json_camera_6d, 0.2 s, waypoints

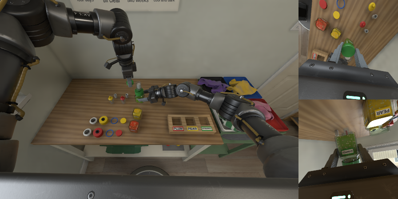R -53 -22 733, -88 13 47, -21 77 -60, 58. L -110 -98 611, 0 62 79, -21 -77 60, 39. Base. Camera 679, 0 -62 -79
{"right": {"position": [-0.053, -0.022, 0.733], "rotation": [0.436, 0.623, 0.649, -0.209, 0.772, -0.601], "gripper": 0.058}, "left": {"position": [-0.110, -0.098, 0.611], "rotation": [-0.978, 0.166, -0.127, -0.209, -0.769, 0.604], "gripper": 0.039}, "base": [0.000, 0.000, 0.000]}

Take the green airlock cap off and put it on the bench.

{"right": {"position": [-0.053, -0.023, 0.732], "rotation": [0.434, 0.626, 0.648, -0.217, 0.771, -0.599], "gripper": 0.045}, "left": {"position": [-0.145, -0.038, 0.663], "rotation": [-0.975, 0.177, -0.136, -0.223, -0.769, 0.599], "gripper": 0.030}, "base": [0.000, 0.000, -0.001]}
